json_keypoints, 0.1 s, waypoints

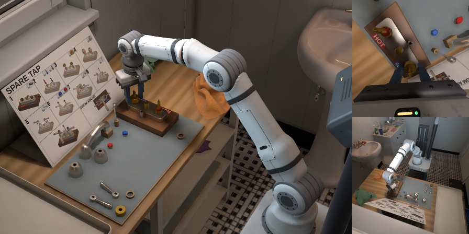R 705 -91 87, 0 0 -100, 44 90 0, 39. Base. Camera -123 968 1215, 39 -63 -67, -84 -54 1
{"arm": {"points": [704.3, -91.8, 207.3, 692.0, -117.9, 87.2, 717.8, -65.0, 87.5]}, "base": [0.0, 0.0, 0.000]}

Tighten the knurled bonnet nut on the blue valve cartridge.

{"arm": {"points": [703.8, -92.0, 208.1, 695.7, -109.2, 87.9, 713.2, -73.9, 88.2]}, "base": [-0.1, 0.0, 0.000]}
